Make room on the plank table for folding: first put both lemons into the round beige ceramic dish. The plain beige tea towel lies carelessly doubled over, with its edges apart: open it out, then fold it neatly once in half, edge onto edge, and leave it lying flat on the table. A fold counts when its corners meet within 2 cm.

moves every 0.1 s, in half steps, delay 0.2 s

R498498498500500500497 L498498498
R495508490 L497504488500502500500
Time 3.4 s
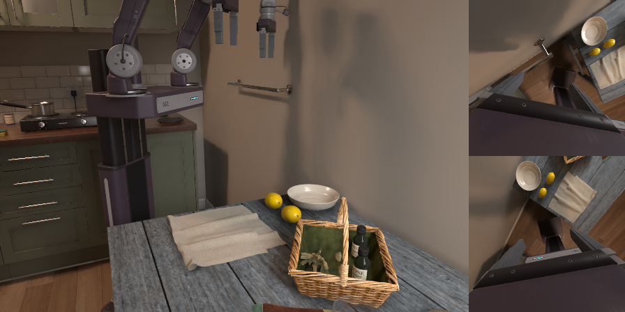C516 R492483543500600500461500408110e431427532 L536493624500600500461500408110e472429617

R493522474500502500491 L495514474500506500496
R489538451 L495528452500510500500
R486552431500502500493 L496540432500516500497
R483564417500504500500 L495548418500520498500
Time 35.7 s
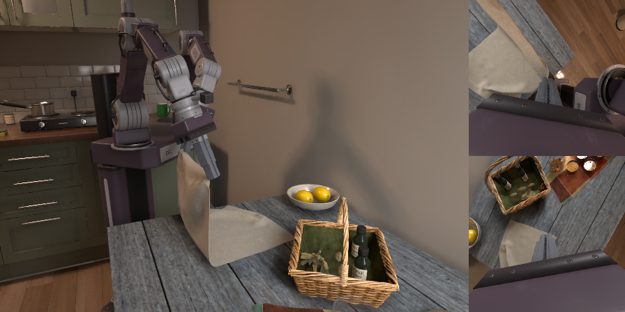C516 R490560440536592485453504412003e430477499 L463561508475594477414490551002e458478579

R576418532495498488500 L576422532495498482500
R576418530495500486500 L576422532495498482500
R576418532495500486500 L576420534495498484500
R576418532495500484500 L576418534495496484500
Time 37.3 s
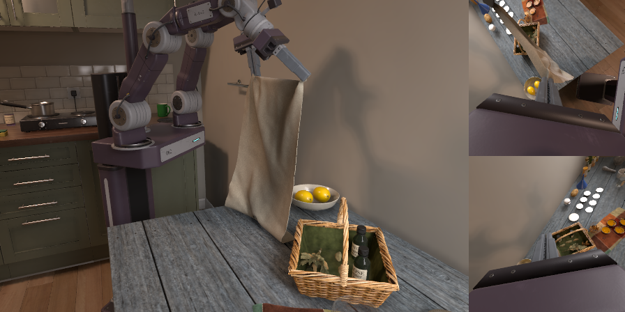C516 R548505463570566472456509411003e445480510 L521507531514589456416534542002e465472598

R527460514495500488500 L527460514494498492500
R521458511493500486500 L521458511494498492500
R518456507493500486500 L516458509492498494500
R514454505495500488500 L512456509492500494500
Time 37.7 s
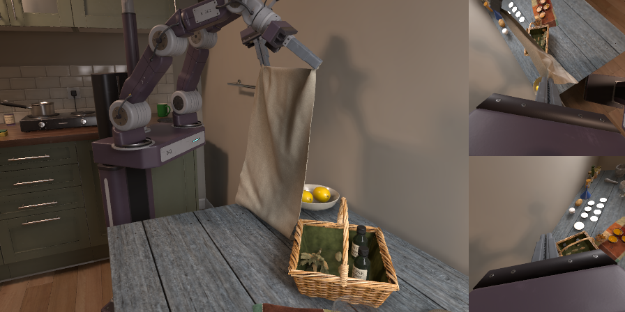C516 R554498466575559470457509410003e448481511 L526500533518586453417539539002e468473598

R510458505495500488500 L510458507494500494500
R508464504495500490500 L508464506494500494500
R504478502496500494500 L502478504
R500490502
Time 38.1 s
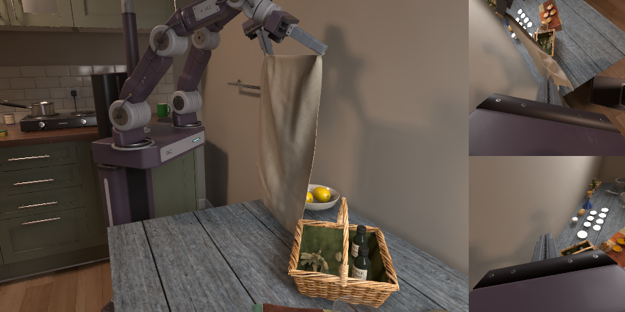C516 R556490467579552468458509410003e449482511 L529492534522583449419545537002e471474597

R498496500500500498500 L498498502
hold
hold
hold
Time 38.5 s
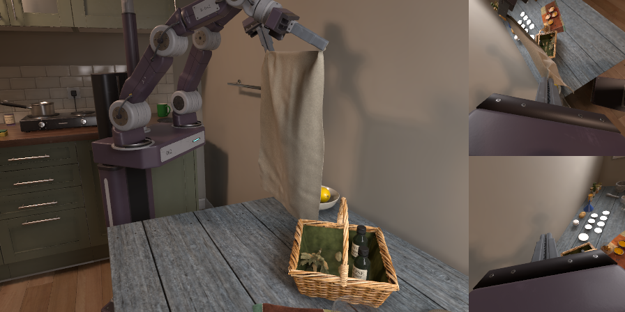C516 R556489467580551468458510410003e449482511 L529491534523582448419546537002e472474597

hold
L496498502
hold
hold
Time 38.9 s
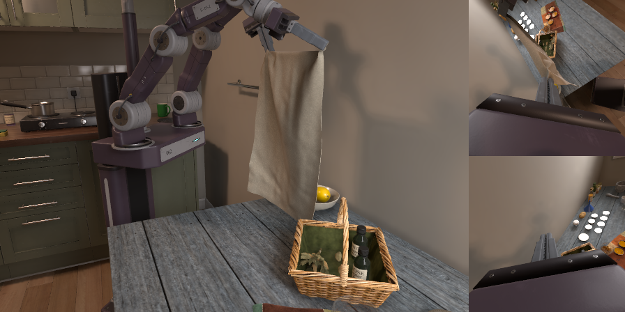C516 R556489467580551468458510410003e449482511 L529491534523582448419546537002e472474597

hold
hold
hold
hold
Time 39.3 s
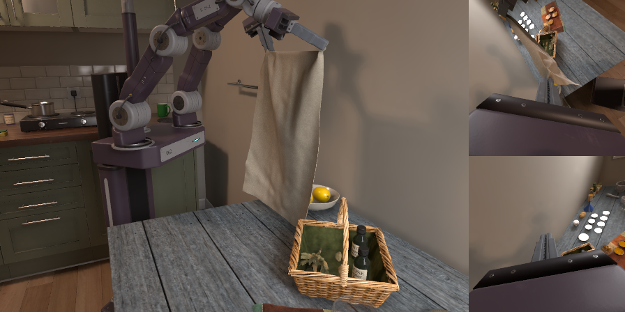C516 R556489467580551468458510410003e449482511 L529491534523582448419546537002e472474597

hold
hold
hold
hold
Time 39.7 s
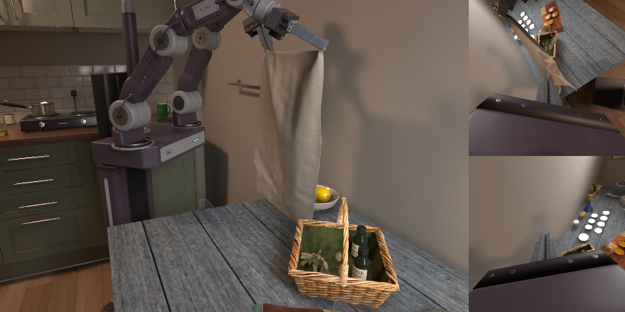C516 R556489467580551468458510410003e449482511 L529491534523582448419546537002e472474597

hold
hold
hold
hold
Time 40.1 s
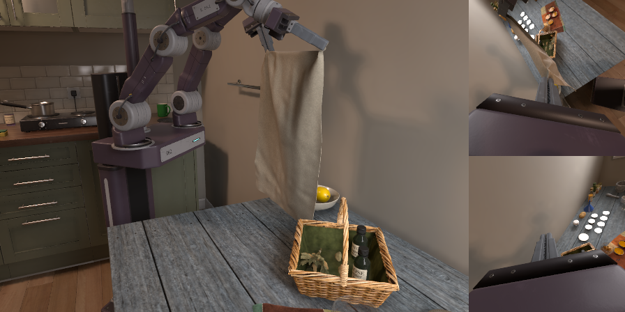C516 R556489467580551468458510410003e449482511 L529491534523582448419546537002e472474597

hold
hold
hold
hold
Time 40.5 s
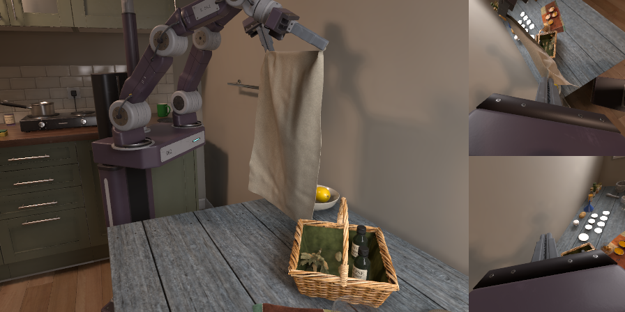C516 R556489467580551468458510410003e449482511 L529491534523582448419546537002e472474597

hold
hold
hold
hold
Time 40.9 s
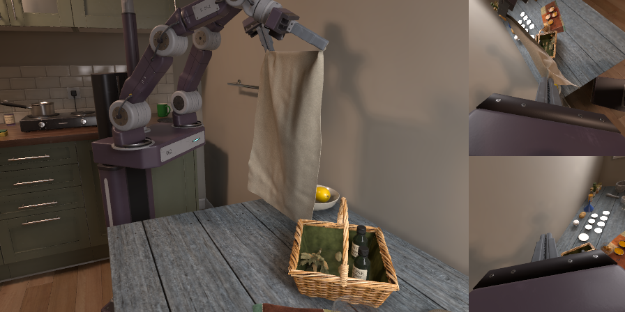C516 R556489467580551468458510410003e449482511 L529491534523582448419546537002e472474597

hold
hold
hold
hold
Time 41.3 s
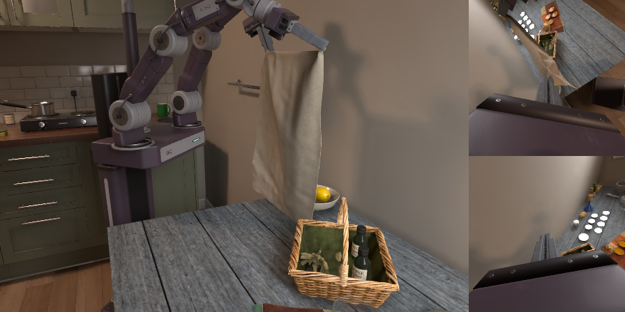C516 R556489467580551468458510410003e449482511 L529491534523582448419546537002e472474597

hold
hold
hold
hold
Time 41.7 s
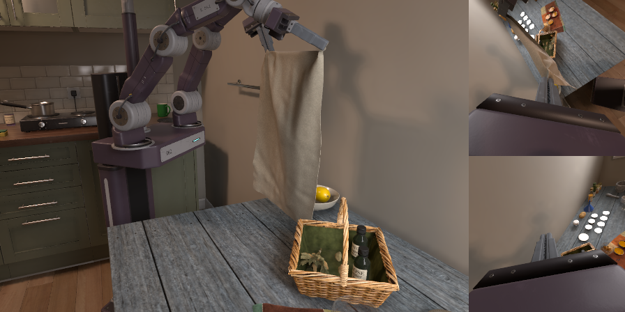C516 R556489467580551468458510410003e449482511 L529491534523582448419546537002e472474597

hold
hold
hold
hold
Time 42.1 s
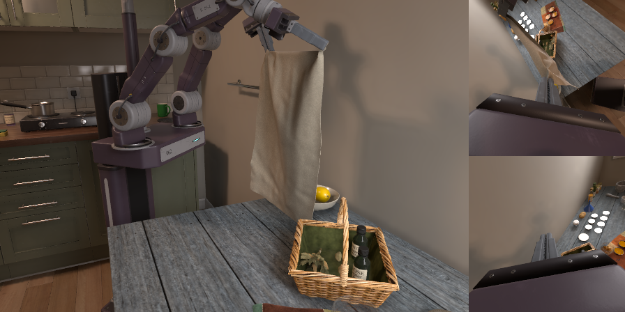C516 R556489467580551468458510410003e449482511 L529491534523582448419546537002e472474597

hold
R482514491502500506500 L480512493504500504500
R463530482505500512500 L461528484508500508500
R440546469509500521500 L440544471513502513500
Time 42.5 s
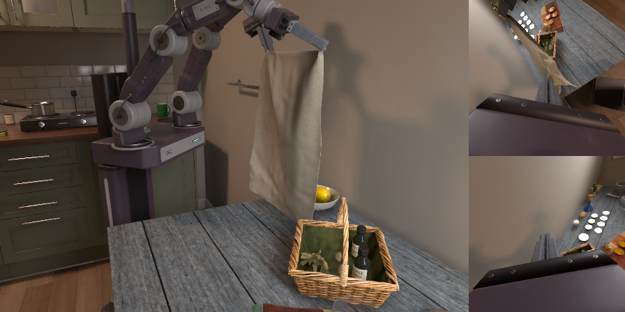C516 R556490467579552468458509410003e448481511 L528492534522583449418544537002e471474597

R422556462511502525500 L422556464515504515500
R412562457511502527500 L412562461515504517500
R408566459511500527500 L408562463515504519500
R404564463509500525500 L406558465515504519500
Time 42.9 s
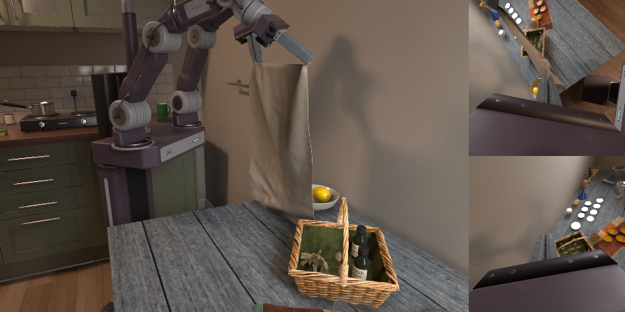C516 R541501459570566472456509411003e442478508 L514503526513590457415532542002e465473595

R404562463509500525500 L404558465515504519500
R404562465509500523500 L404558465513504521500
R404566467509500523500 L406562467511504521500
R406570469507502520500 L408566469511504519500
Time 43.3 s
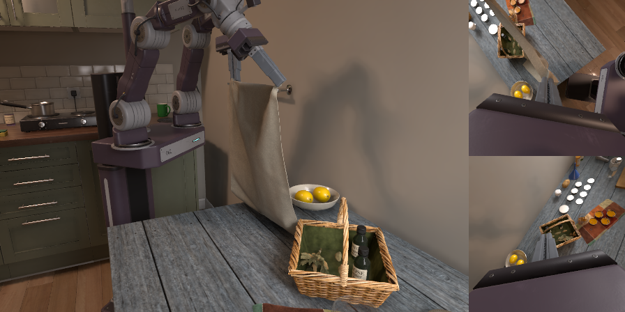C516 R522514450559578477455507411003e435476506 L494516518500594467413516547002e461473591

R410572469507502518500 L409568471511504519500
R413574471507500518500 L413572471509504521500
R415578473507500518500 L417576473509502521500
R417580473505500516500 L419578474509502521500
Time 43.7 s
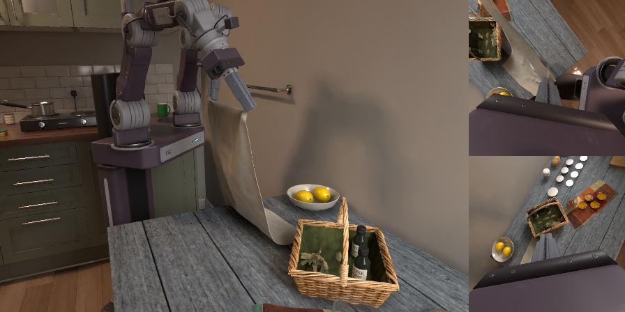C516 R503529443548586481455506411003e429474504 L476531511487596475413501550002e459474585

R419578474503500514500 L419576476507504520500
R419578476503502512500 L419576476505504520500
R419578476503502512500 L419578476505502522500
R419576476503500510500 L419578476507502522500
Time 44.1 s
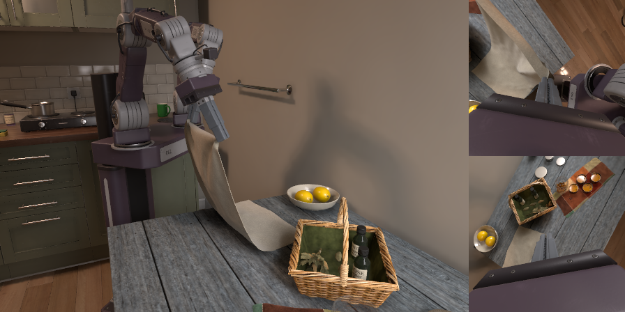C516 R487547437540590484454505411003e426475501 L459547504473594481415486551002e458478578

R421578474503500510500 L421578474507504524500
R423580474503502510500 L421580474505504524500
R427582476501502510500 L423580474503502524500
R427582478502500508500 L427582476503502522500
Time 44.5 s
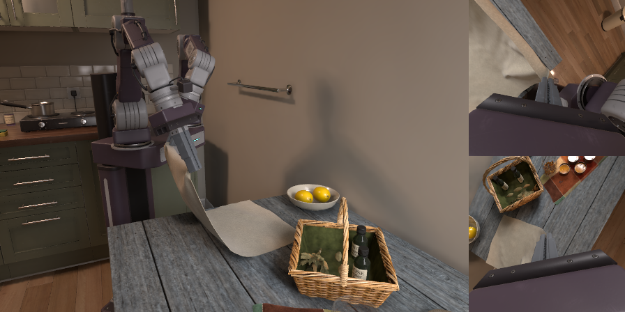C516 R470564431534593487454505412003e423477494 L443564498457590487420470552002e457486567

R429582478502500506500 L429584478501502522500
R431584476502500506500 L431586478499500522500
R433584478500500506500 L431586476499500524500
R433586478500502506500 L433586476499500524500
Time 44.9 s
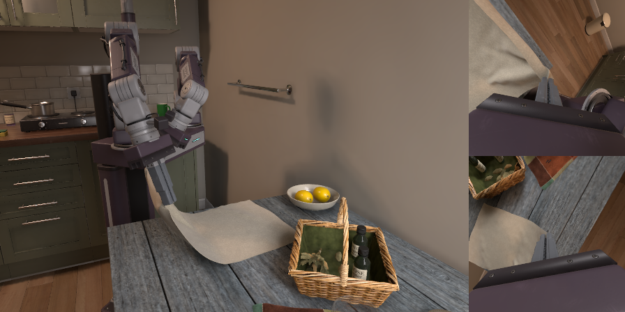C516 R455582425530595489454505412003e421483485 L428582493444582489427457552002e456497557

R433586478500502506500 L433586478497500524500
R435586478 L435588478495500524500
R437586479 L437588479495498526500
R443586481500500502500 L443588481495498524500
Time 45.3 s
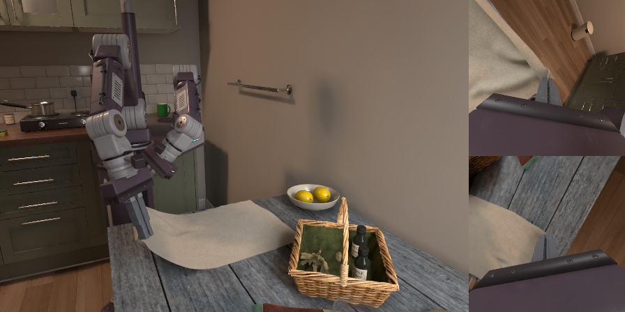C516 R441601420527596490453504412003e416493474 L414601488431571489435446553002e454515547

R451582483 L453586483495498522500
R465568488 L465572488497498518500
R476548493498502502500 L476552493497498512500
R488522497 L488526497
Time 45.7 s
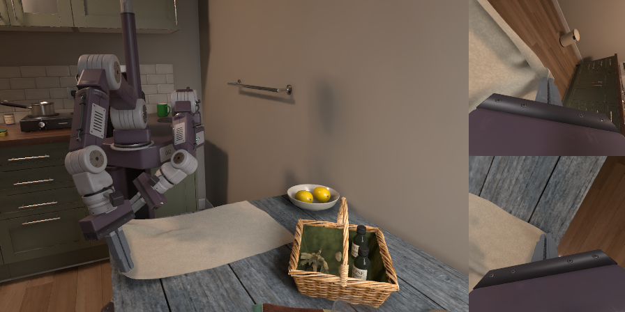C516 R431619416527596491454505412003e411505465 L404618484421560488444437554002e453539543

R496504502498500502500 L496508502
R500498502 L500500502500500502500
hold
hold
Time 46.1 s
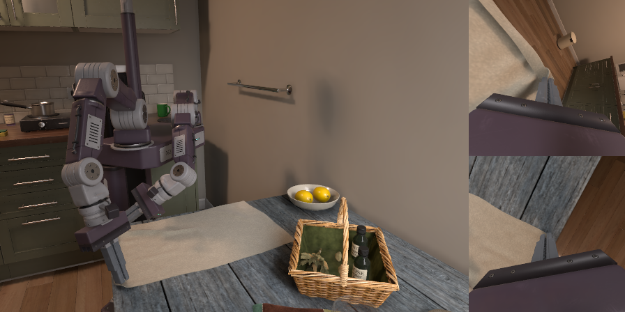C516 R429622416525596490453503412003e411507464 L402622483419558487446436555002e452544543

hold
hold
R511482511 L511482511500500494500
R527464518500500502500 L527464520503502488500
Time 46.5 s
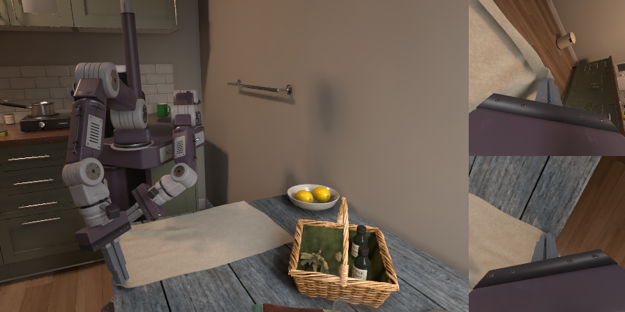C516 R430622415525596490453503412003e411507464 L402622483419557487446436555002e453545543

R545444526 L542444530507502482500
R556432535502500502500 L554432537509504480500
R562424539502500502500 L560424541509504478500
R564420540502500502500 L564422542509504476500
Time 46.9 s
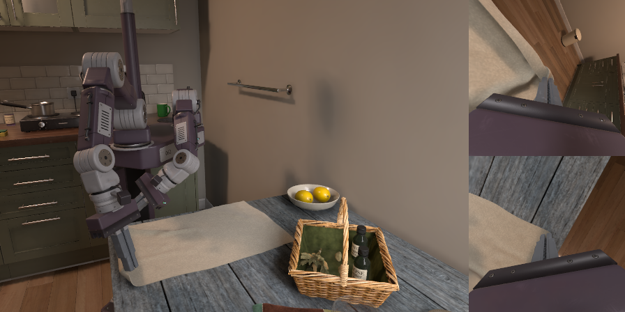C516 R438612420524597490453502412003e416498470 L410612488426566489439441553002e455526544

R564420538500500502500 L564420542507504474500
R564420540500500502500 L564418542507504474500
R564418540 L564420542507502476500
R566418540502500500500 L564420542505502476500
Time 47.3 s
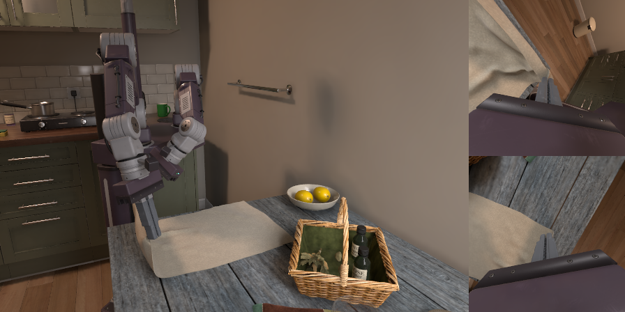C516 R451595428522597489453501412003e423486481 L424595496438578493430449551002e457505552

R566420540 L564420542505502476500
R566420540 L566420542505502476500
R570426542 L570426542503502476500
R578438542500500498500 L574438544503500476500
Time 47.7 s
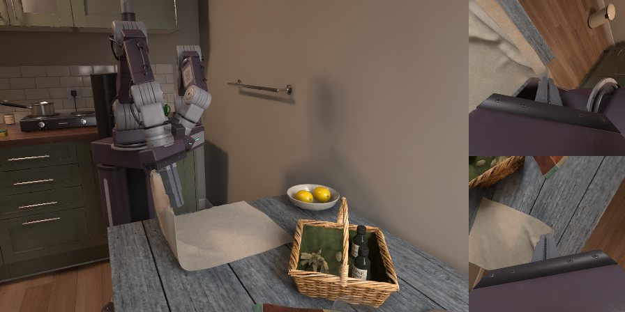C516 R465579436521597490453501412003e426479492 L438578504452588496423460550002e458490563

R586468545 L582470545503500478500
R592502545498500498500 L586502543503502480500
R590536539 L582536539503500480500
R582558535498498496500 L576558534503500480500
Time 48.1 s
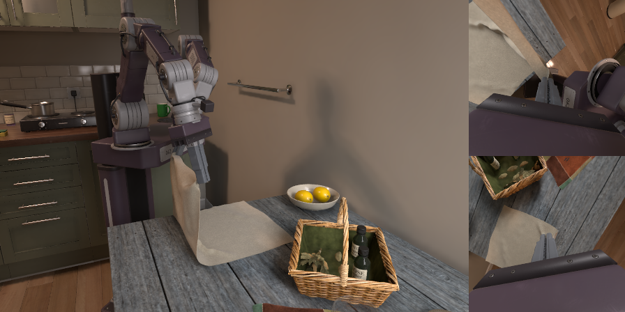C516 R482572446521597489452500412003e432478498 L454572513465594497418472550002e460483571

R576570532 L568570530503500480500
R574574532498500494500 L567574528501500480500
R572574532 L566576530501500482500
R572574532496500494500 L566576530501500482500
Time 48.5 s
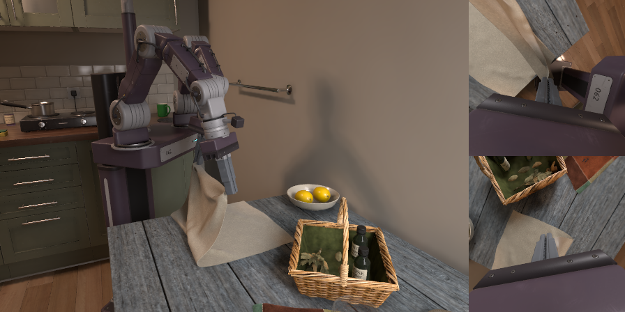C516 R499586452523597488453500412003e444485496 L469585519478597498415481549002e464485570

R574574530496500494500 L566576530501500482500
R572574530496500492500 L564576530501500482500
R571572528496500492500 L563572527501500482500
R565566528496500494500 L559566525501500484500
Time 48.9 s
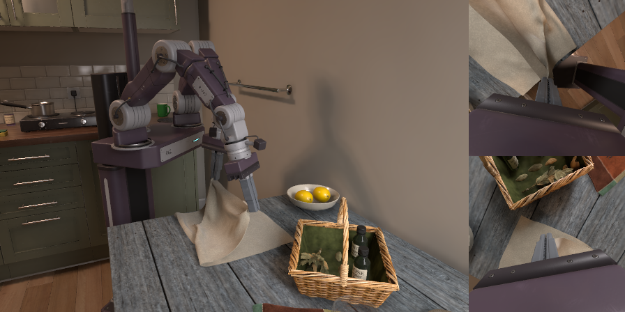C516 R514602459526596486453500412003e456496496 L483602525489599499414491549002e469490567

R553552523496500494500 L547554521501500486500
R537538516496500494500 L533538516501500490500
R520518509 L515520511
R506504504
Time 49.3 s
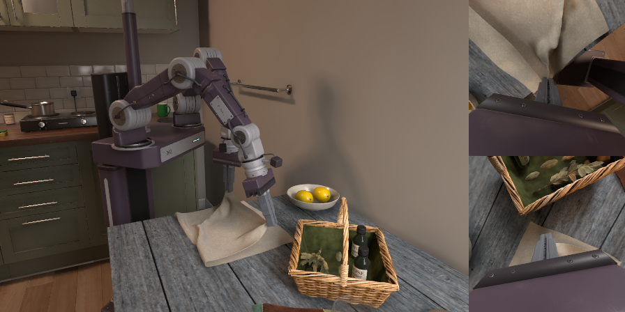C516 R526614463529595484452500412003e465506497 L493613529497600500413498549002e474496564

L500500502500500498500
hold
hold
hold
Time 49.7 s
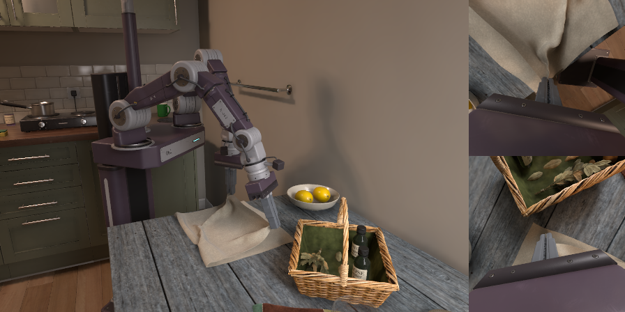C516 R527614464530594484453500412003e465507497 L494614529499600500413499549002e474497564

hold
R512504505 L509506511
R526512505 L521516517
R538520508 L531524524500500498500
R542522508 L535528528
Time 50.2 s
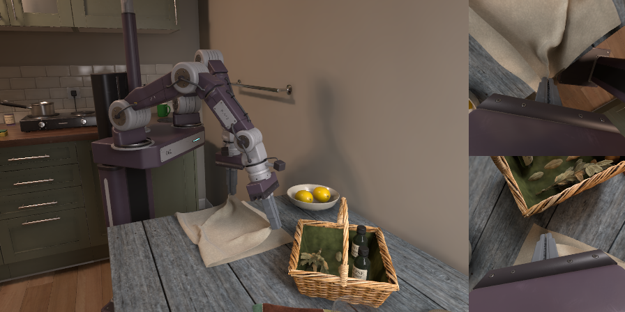C516 R529616464530594484453500412003e467510497 L496616530499600500413499549002e476498564

R538518508498500498500 L531524526
R530512506 L521518523
hold
R506498496 L499502512
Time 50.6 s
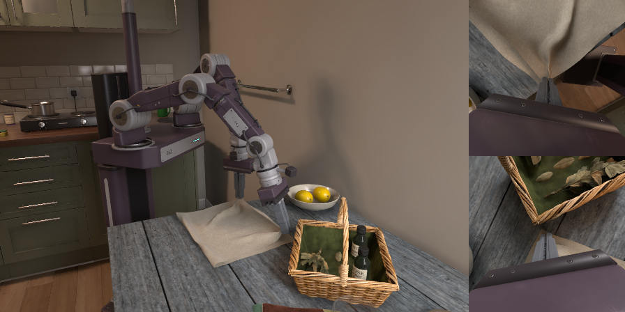C516 R537621466529594485453500412003e471517499 L503621534500600499413500549002e481501565

hold
hold
hold
hold
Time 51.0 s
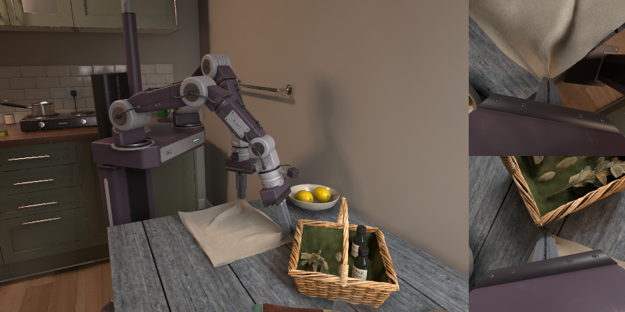C516 R537621466529594485453500412003e471518499 L504621534500600499413501549002e481501565

R502506498 L496512508
R502516498 L496522506
R502520498 L496524506
R502516496498500498513 L496520508502500500513
R500508498 L498512508
R498500498498500498528 L495504510502500500525
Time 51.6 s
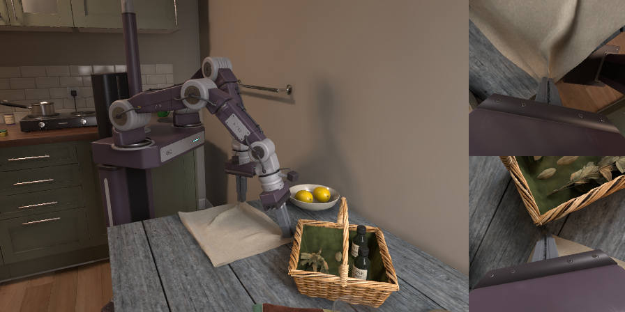C516 R537625467529594485453500412003e472521498 L504625534500600499413500549002e483504563

L498500504
R500498500500500500515 L498500500500500500516
R500498502 L500500500
hold
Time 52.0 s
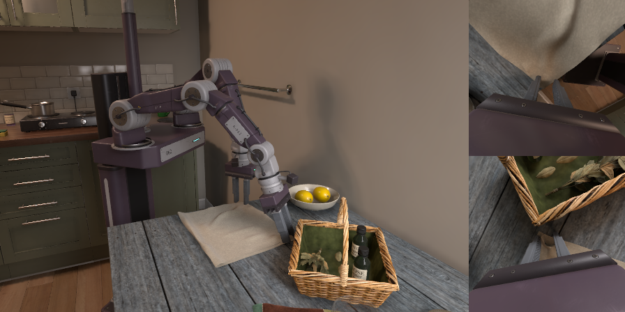C516 R537626466530594484453500412044e472521498 L503626535500600500413500549043e483505563

hold
R500498500
hold
hold
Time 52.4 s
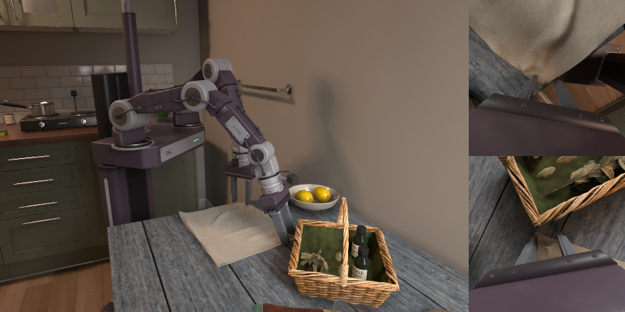C516 R537626466530594484453501412046e472521498 L504626535500600500413500549046e483505563

hold
R494482506 L498480500
R487462509 L498458502
R477436513 L496430506
R469418518498500500507 L489412513500500500506
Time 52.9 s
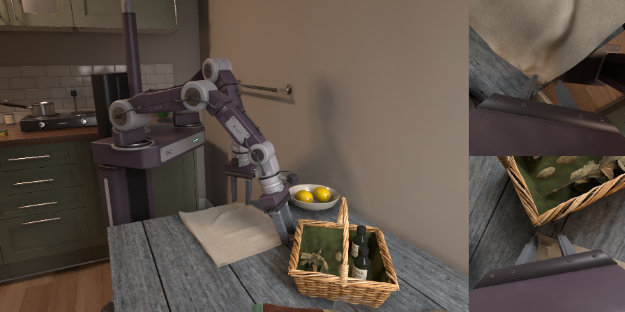C516 R537623466530594484453501412046e471517499 L504624535500600500413500549046e482502565

R461408520 L476406531
R457406522500500500506 L467412546500500500512
R455412522 L463420552
R459422522 L463428550502500502514
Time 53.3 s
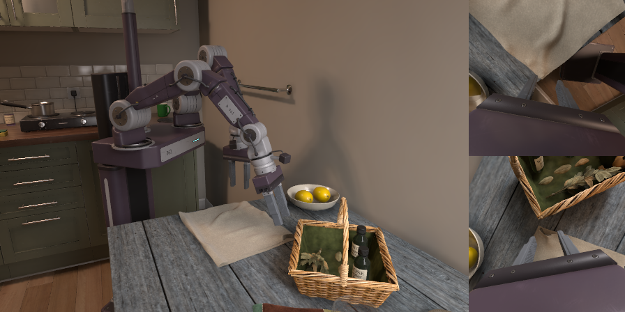C516 R530607470531594483453500412058e463499503 L500606539501600499413501549046e475487574

R467442516 L472446541
R479460511 L480464527
R490480505 L491482514
hold
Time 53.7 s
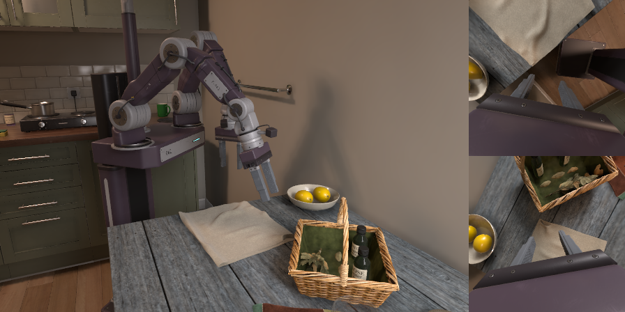C516 R522592473531594484453500412058e455489506 L494593548500600499413501549060e468478584

L498500502
hold
hold
hold
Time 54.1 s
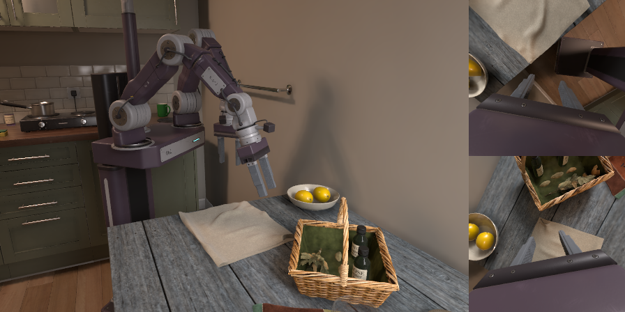C516 R522591474531594484453500412058e455488506 L493592549500600500413500549060e467477585

hold
hold
hold
hold
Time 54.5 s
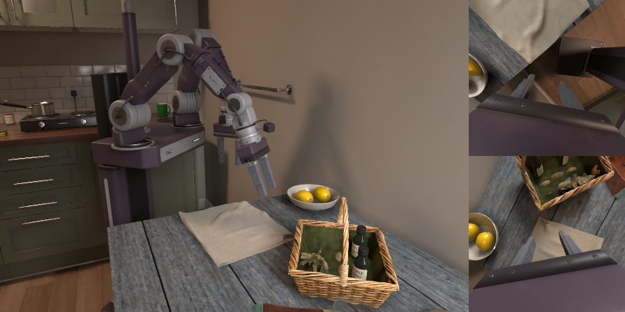C516 R522591474531594484453500412058e455488506 L493592549500600500413500549060e467477585

hold
hold
hold
hold
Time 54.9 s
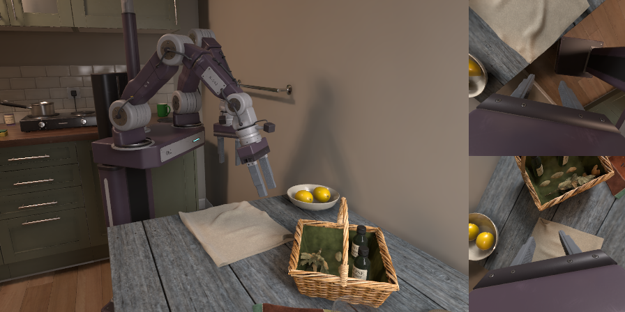C516 R522591474531594484453500412058e455488506 L493592549500600500413500549060e467477584

done
